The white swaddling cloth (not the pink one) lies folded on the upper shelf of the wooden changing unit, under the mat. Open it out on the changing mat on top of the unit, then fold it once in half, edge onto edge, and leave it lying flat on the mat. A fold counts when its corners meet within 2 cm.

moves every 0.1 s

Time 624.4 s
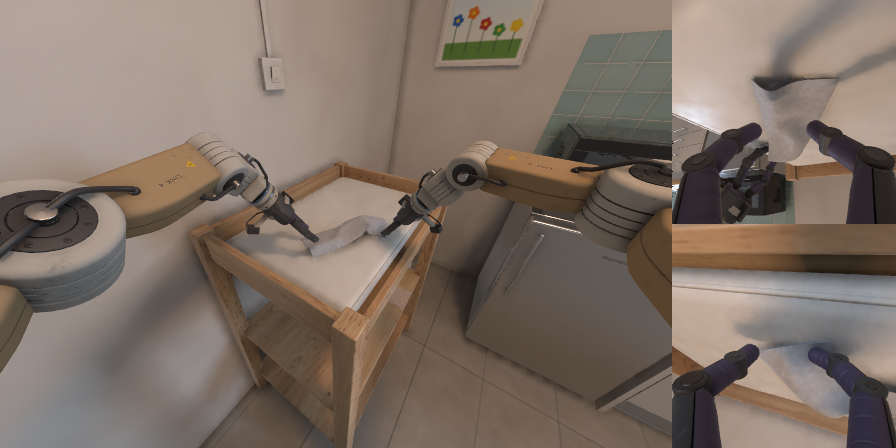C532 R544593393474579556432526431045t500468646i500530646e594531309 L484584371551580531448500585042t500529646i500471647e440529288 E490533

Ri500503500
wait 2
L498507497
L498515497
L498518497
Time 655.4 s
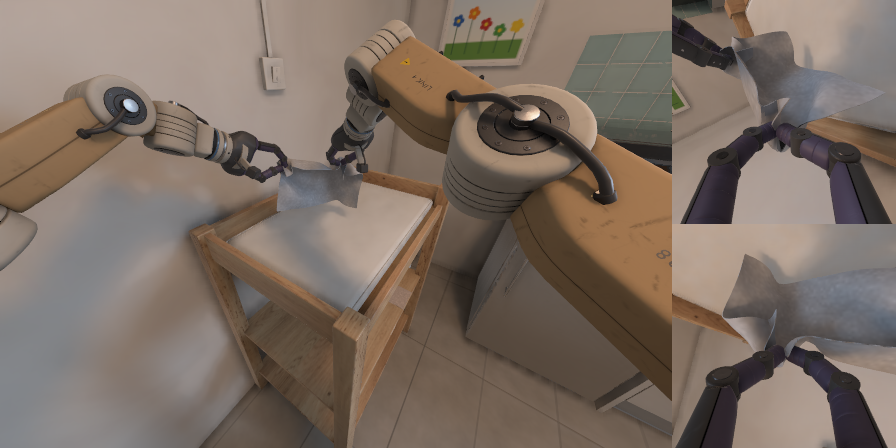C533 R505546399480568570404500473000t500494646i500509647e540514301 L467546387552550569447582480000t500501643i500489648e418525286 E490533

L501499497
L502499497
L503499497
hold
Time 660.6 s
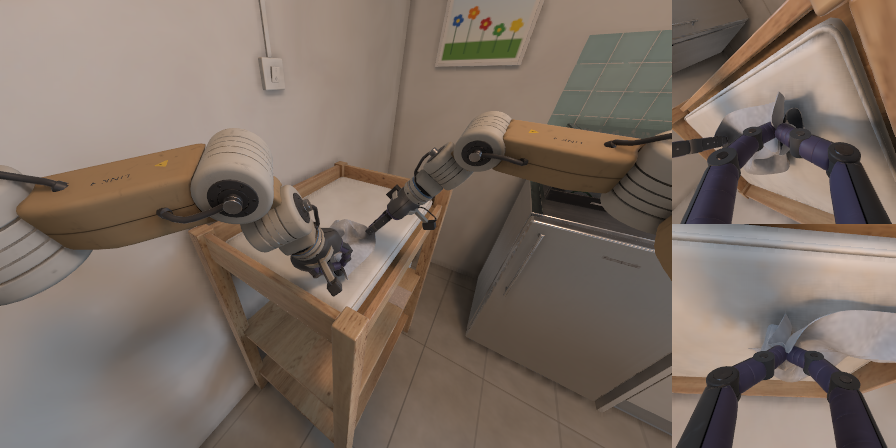C532 R525581372450581532446500416000t500495646i500508647e595522307 L502583339531581550419550469000t500500642i500489648e430526288 E490533

hold
hold
hold
hold
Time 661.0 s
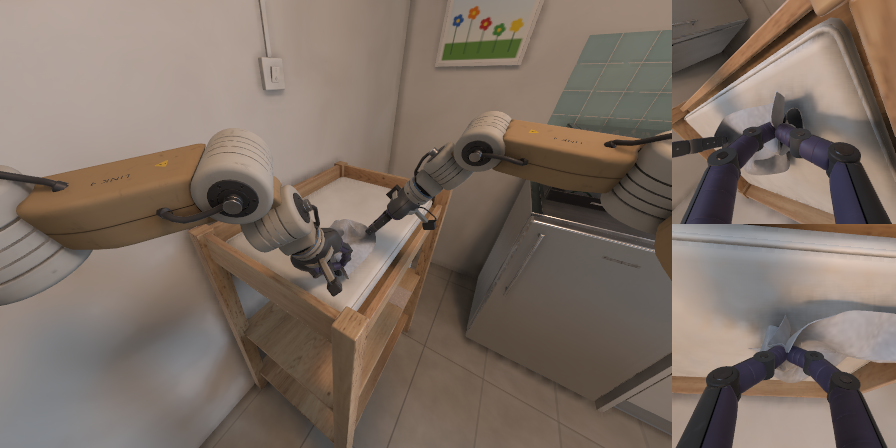C532 R525581372450581532446500416000t500495646i500508647e595522307 L502583339531581550419550469000t500500642i500489648e430526288 E490533

hold
hold
hold
hold
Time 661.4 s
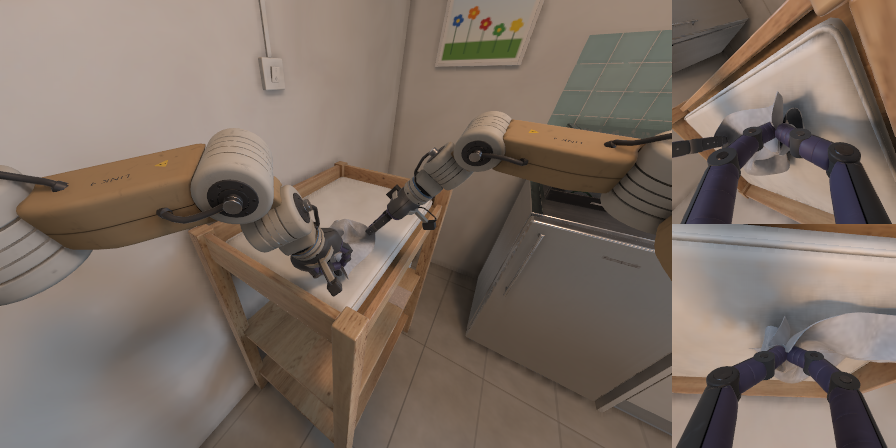C532 R525581372450581532446500416000t500495645i500508647e595522307 L502583339531581550419550469000t500500642i500489648e430526288 E490533

hold
hold
hold
hold
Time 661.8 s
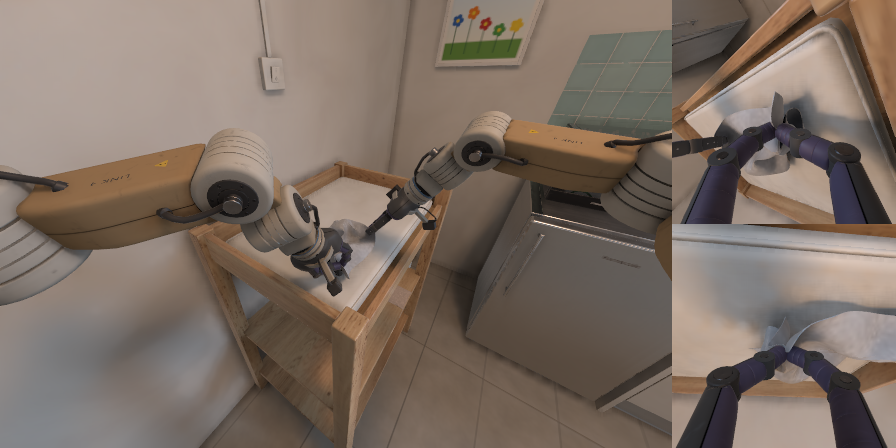C532 R525581372450581532446500416000t500495645i500508647e595522307 L502583339531581550419550469000t500500642i500489648e430526288 E490533

hold
hold
hold
hold
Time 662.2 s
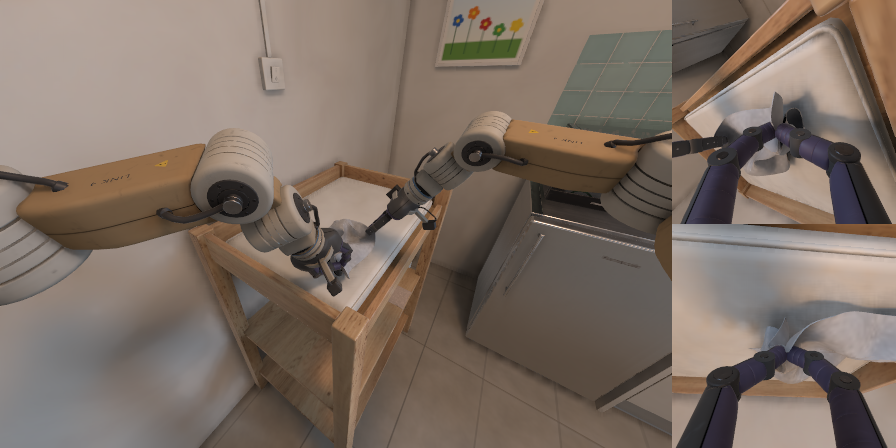C532 R525581372450581532446500416000t500495645i500508647e595522307 L502583339531581550419550469000t500500642i500489648e430526288 E490533

hold
hold
hold
hold
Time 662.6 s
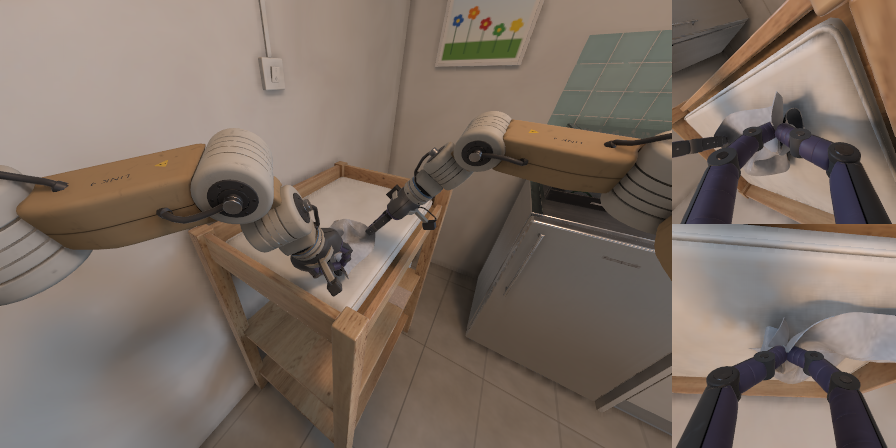C532 R525581372450581532446500416000t500495645i500508647e595522307 L502583339531581550419550469000t500500642i500489648e430526288 E490533

hold
hold
hold
hold
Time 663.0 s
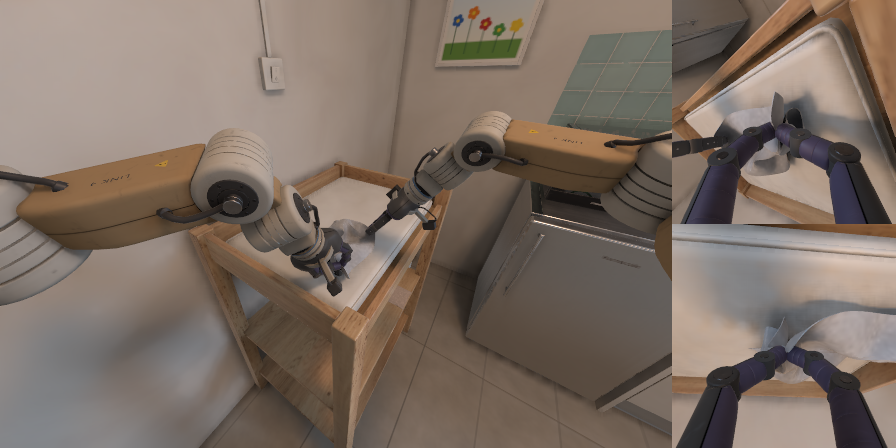C532 R525581372450581532446500416000t500496645i500508647e595522307 L502583339531581550419550469000t500500642i500489648e430526288 E490533

hold
hold
hold
hold
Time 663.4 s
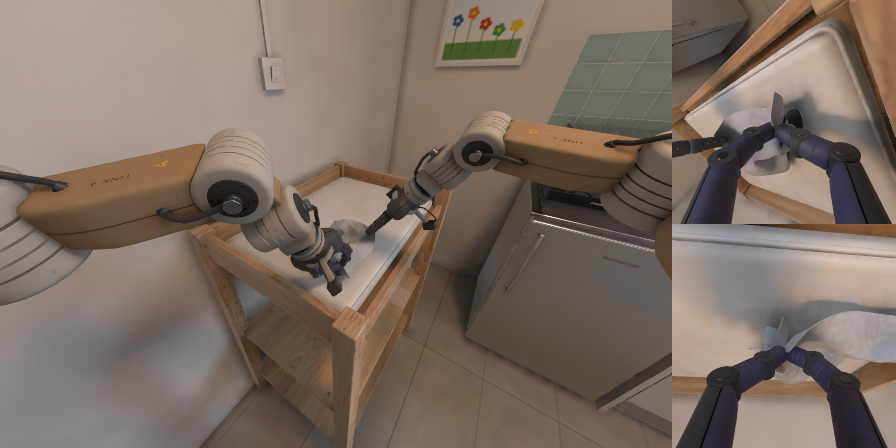C532 R525581372450581532446500416000t500496645i500508647e595522307 L502583339531581550419550469000t500500642i500489648e430526288 E490533

hold
hold
hold
hold
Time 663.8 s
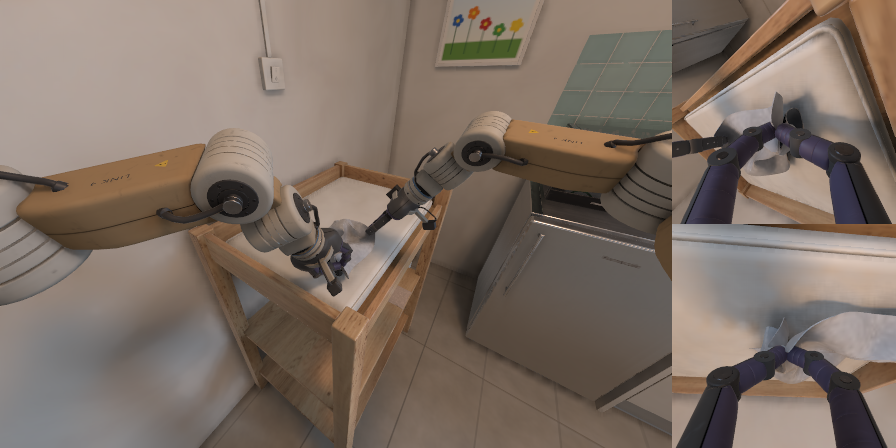C532 R525581372450581532446500416000t500496645i500508647e595522307 L502583339531581550419550469000t500500642i500489648e430526288 E490533

hold
hold
hold
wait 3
R499494498501500500500 L499495499502504502500
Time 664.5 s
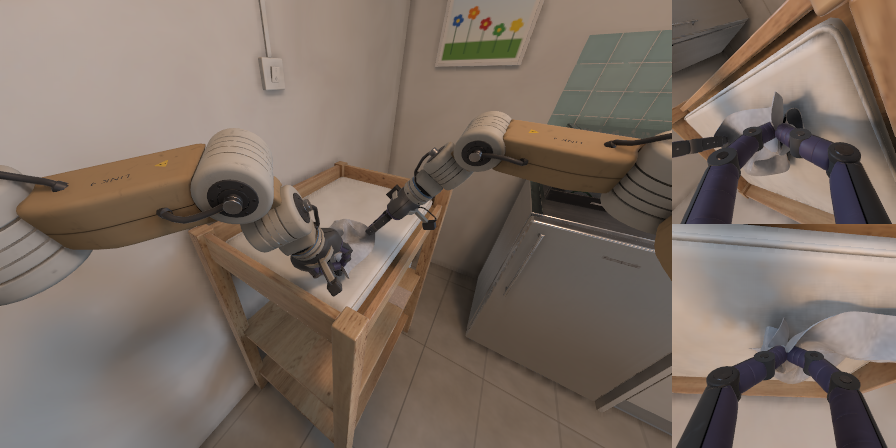C532 R525581372450581532446500416000t500495645i500508647e595522307 L502583339531581550419550469000t500500642i500489648e430526288 E490533

R499489498503500500500 L499490499504509505500
R499485499505500500500 L498486499505513507500
R499484500506500501500 L498485499506514508500
R498483500506500501500 L498484500507514509500
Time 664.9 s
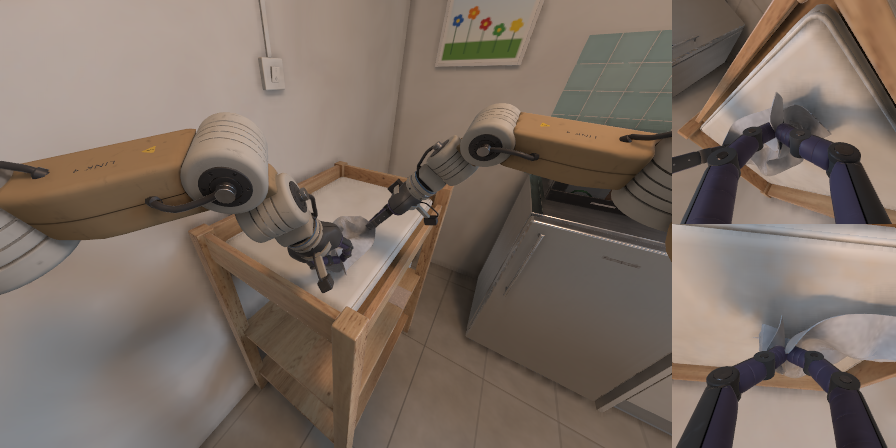C532 R525576372450578537446504416000t500496645i500508647e597521306 L502578339532580550411544487000t500500642i500489648e430522287 E490533

R498482501506500501500 L498484500506515509500
R497482501507500501500 L497483500506515509500
R497483502507500501500 L496483501506514509500
R497482502508500501500 L496482502506514509500
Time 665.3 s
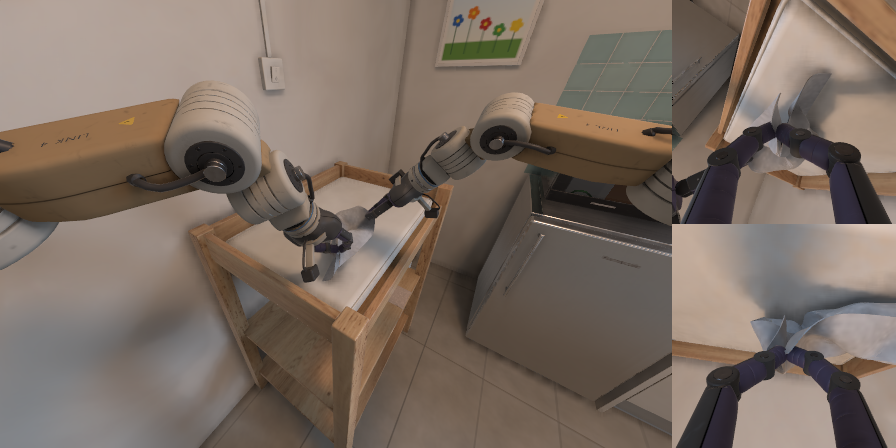C532 R524569374449574544445512417000t500496645i500508647e599519304 L501571340532580551406531510000t500500642i500489648e430517285 E490533

R497482503508500501500 L496482502506514509500
R495482504509500501500 L494481503506515509500
R493482505509499501500 L491480505507515509500
R490481506509499501500 L489480507507514509500
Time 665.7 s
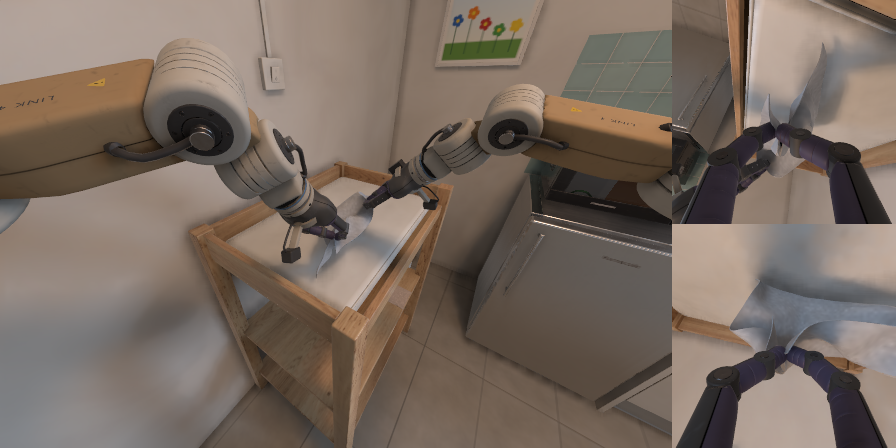C532 R522562376447567552446521419000t500495645i500508647e600518303 L499564342532580551407516533000t500500642i500489648e429511283 E490533

R488481508510499501500 L488480508507514509500
R487482509511498501500 L486480510507514509500
R485483511511498501500 L483480512507514509500
R482484513512498501500 L480481515507514509500
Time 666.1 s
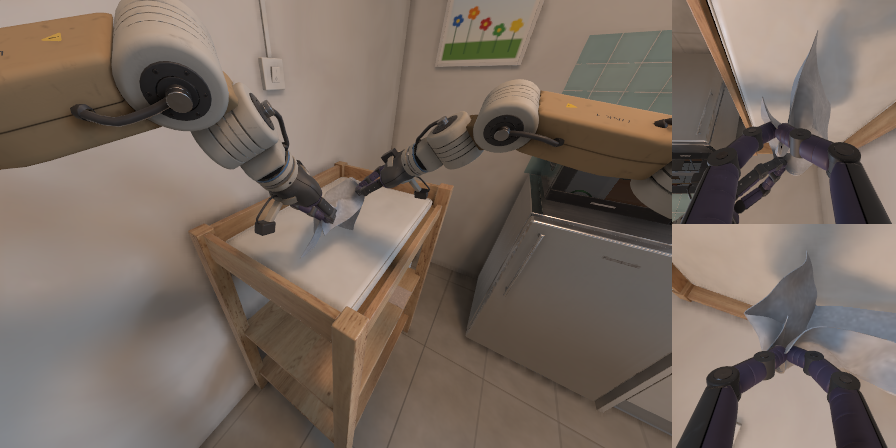C532 R517554381445558560447532421000t500495645i500508647e598517304 L493556347532579552415500553000t500500642i500489648e427507280 E490533

R479485516513498501500 L476482517508513509500
R475488520513498502500 L472485520508512508500
R471491523514498503500 L467488524508511507500
R468494524514498502500 L465491526507509506500
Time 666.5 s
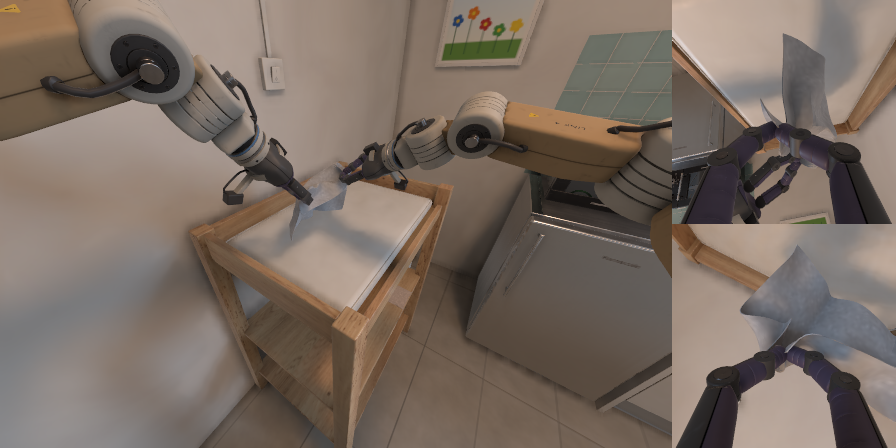C532 R507549391442544568449545427000t500495645i500508647e591520308 L482550357533577555427484566000t500500642i500489648e422504278 E490533

R469496523512498502500 L467493524506507505500
R474497518509499502500 L472495520505505503500
R481498513507499502500 L478497514504502502500
R489498506 L488498507
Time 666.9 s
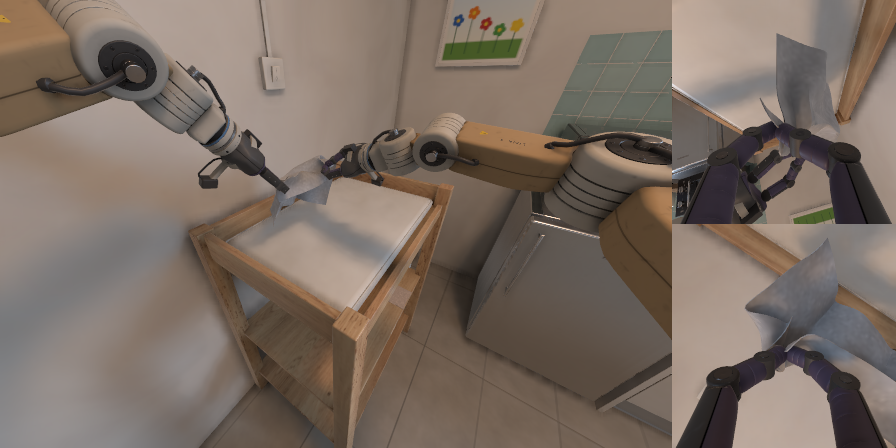C533 R496548399439534572450553432000t500496645i500508647e581524311 L470548366533575558433476570000t500500642i500489648e420505278 E490533

hold
L500499498
hold
hold
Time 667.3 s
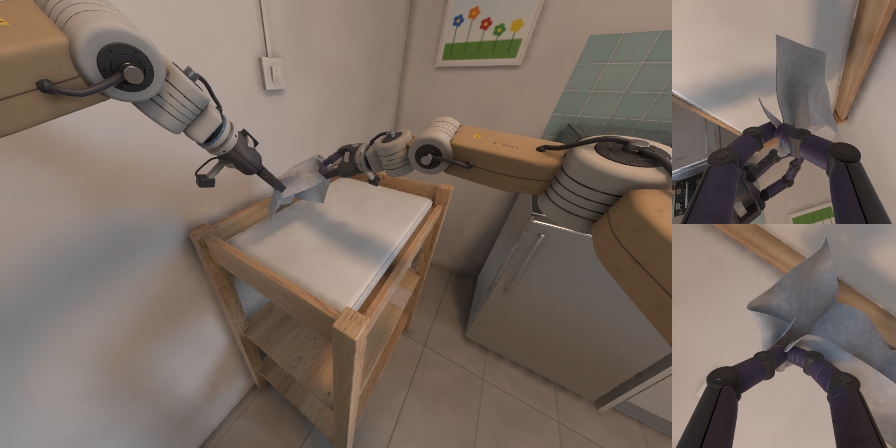C532 R495548400439533572449554433000t500496645i500508647e580525311 L469548367533574558433475570000t500500642i500489648e419506278 E490533

hold
hold
L501500497
hold
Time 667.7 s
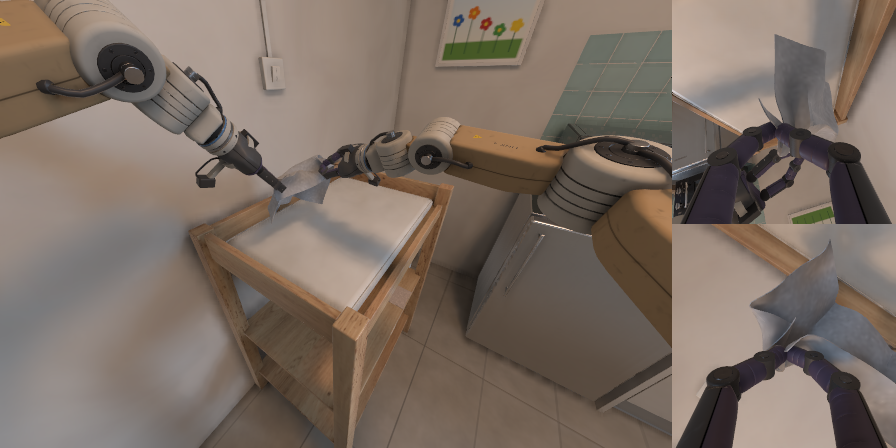C533 R495548400439533572449554433000t500496645i500508647e580525311 L469548367533574558433475570000t500500642i500489648e419506278 E490533

R500498499 L500499498
hold
L500499498500501500500
hold
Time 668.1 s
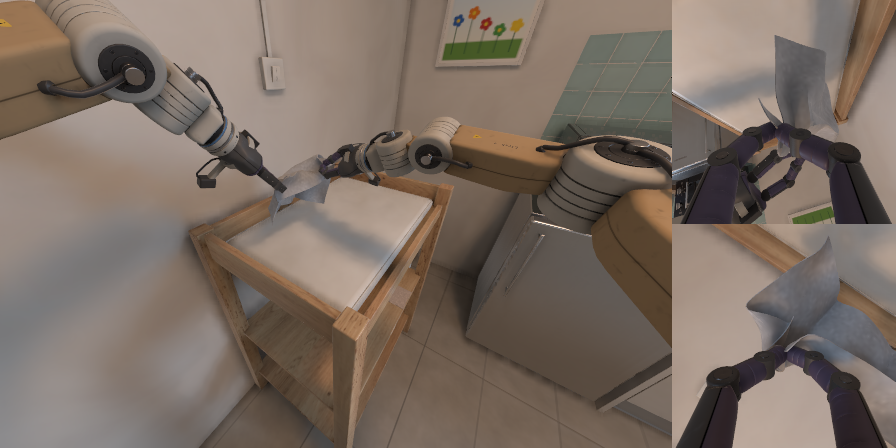C533 R495548400439533572449554433000t500496645i500508647e580525311 L469548367533574558433475570000t500500642i500489648e419506278 E490533

hold
hold
hold
hold
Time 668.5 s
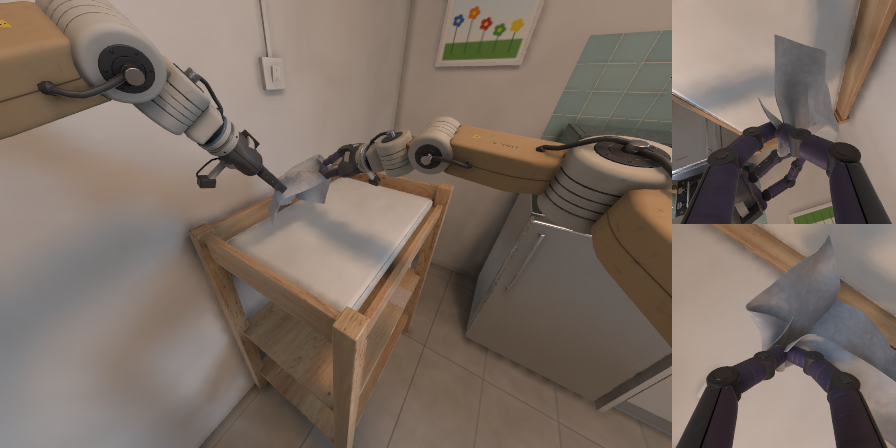C532 R495548400439533572449554433000t500496645i500508647e580525311 L469548367534574558433475570000t500500642i500489648e419506278 E490533

hold
hold
hold
hold
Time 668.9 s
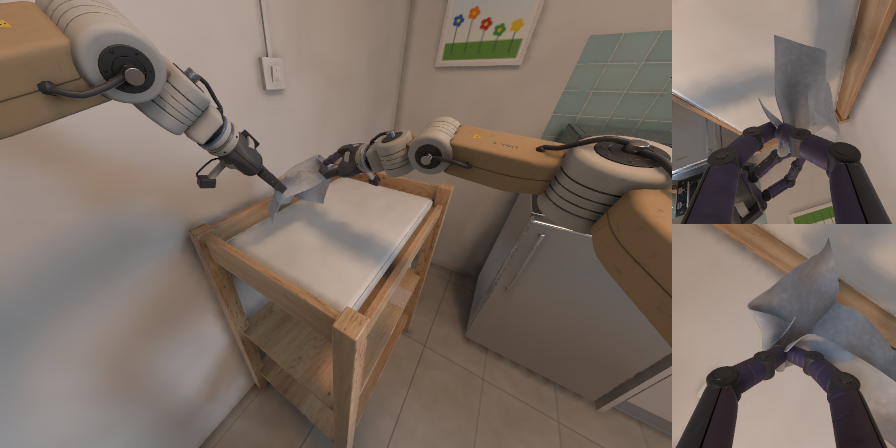C533 R495548400439533572449554433000t500496645i500508647e580525311 L469548367534574558433475570000t500500642i500489648e419506278 E490533

hold
hold
hold
hold
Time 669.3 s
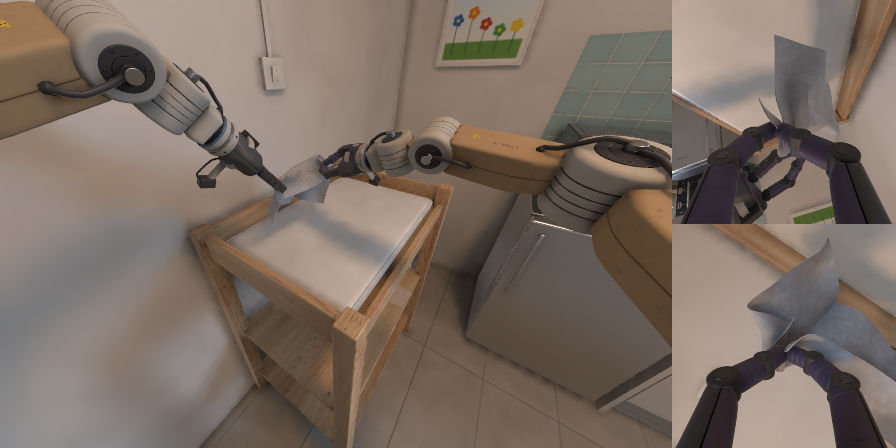C533 R495548400439533572449554433000t500496645i500508647e580525311 L469548367534574558433475570000t500500642i500489648e419506278 E490533

hold
hold
hold
hold
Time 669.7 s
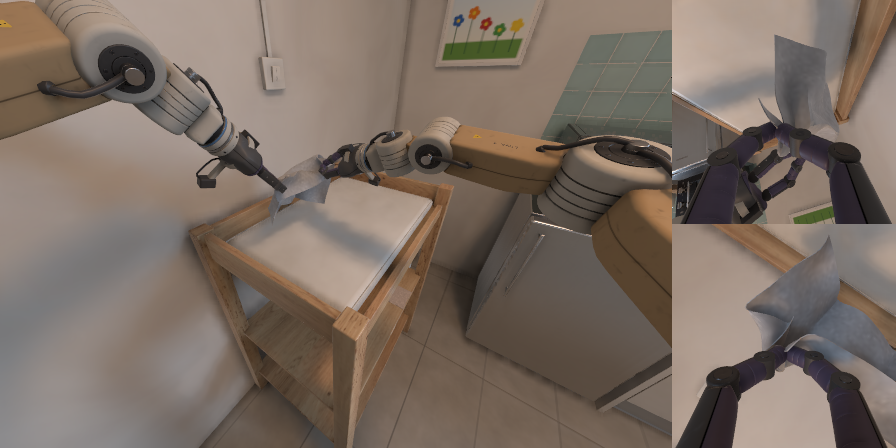C533 R495548400439533572449554433000t500496645i500508647e580525311 L469548367534574558433475570000t500500642i500489648e419506278 E490533

R503509496 L502511496
R506520495501499500500 L506523494500501501500e495509504
R508526493501499501500 L510530492500502502500
R511528491 L513531489500502502500
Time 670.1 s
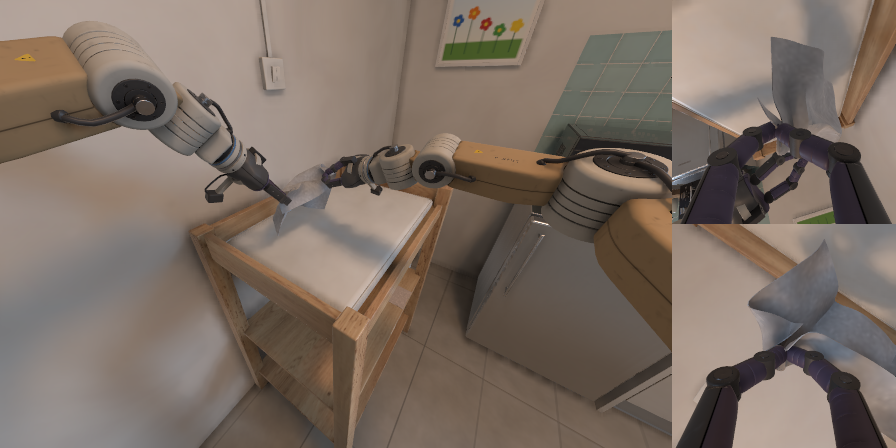C532 R497556398438532572449554433000t500496645i500508647e584529312 L472557365533575557435474571000t500500642i500489648e417509279 E490533

R514528488 L516530486499502502500
R517527485500499499500 L518528484
R520525483499500498500e520508495 L522525481498501502500
R522522482498500497500 L523521480497501502500
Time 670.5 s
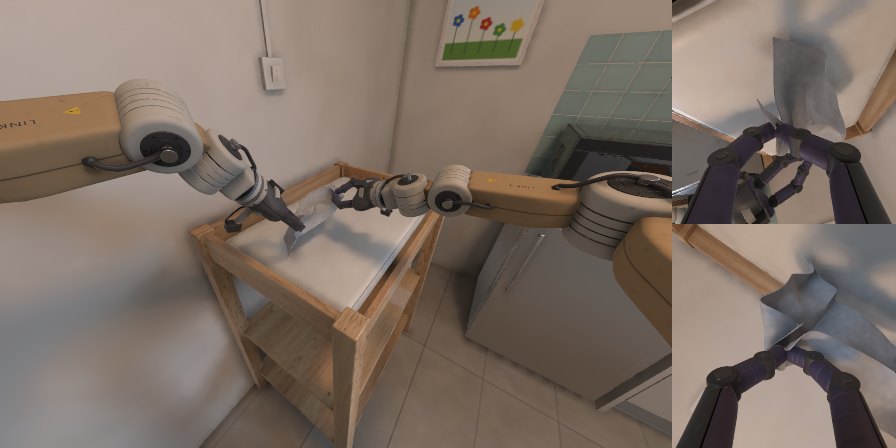C533 R504568393439533572450554432000t500496645i500508647e593535310 L480570359532577556437474573000t500500642i500489648e418514282 E490533

R523519480497500496500 L523519479497501501500
R523520479496501495500 L525519478497501501500
R522518479496501495500 L524517477496500501500
R522517478495502495500 L524516476496499500500
